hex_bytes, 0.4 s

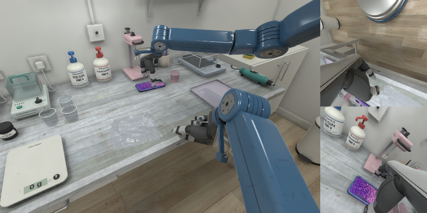R -60 451 858, 3 100 2, -42 0 91, 108, tips 21 2 177, 30 131 178, 5 131 178, -18 132 172, -39 133 152. L 75 452 431, -76 46 46, -62 -74 -27, 9, tips 22 -44 176, 22 -88 178, 9 -62 105, -14 -57 94, -30 -56 85. Camera 507, 0 61 80, 100 0 0

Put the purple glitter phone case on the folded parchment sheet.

80F7FC94C800800800351800800800800800800800800800800800800800800800800800800800800800EE6800800800800800800800800800800800800800800800
